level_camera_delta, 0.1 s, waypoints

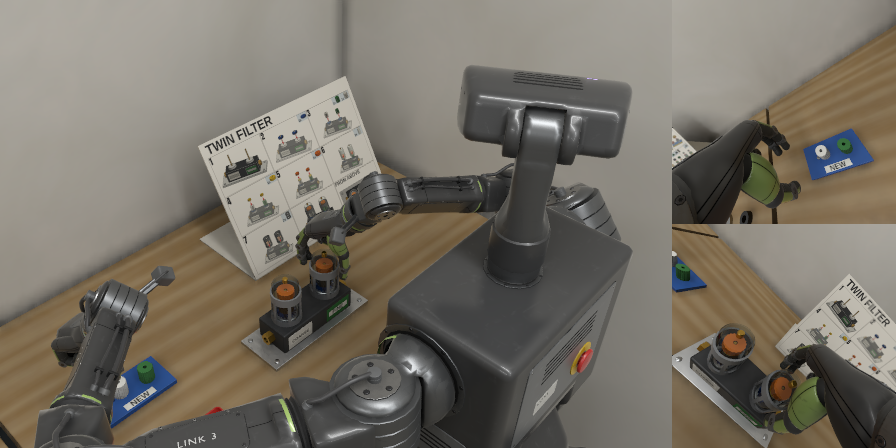R -17 923 1035, 0 100 1, -83 0 56, 69, tips 15 5 125, 24 89 125, 6 89 125, -10 40 66, -21 39 60. L -366 892 762, 0 100 0, 84 0 -55, 47, tips 15 -16 124, 24 -78 125, 6 -77 125, -10 -40 66, -22 -39 60. Base. Camera 1862, 0 62 78, 100 -1 0

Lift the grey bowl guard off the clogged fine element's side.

R500499500500500500497t500502500i500497500m500497500r500500500l500500501 L499500500500501501501t500500500i500500500m500500500r500500501l501500500 B500500500
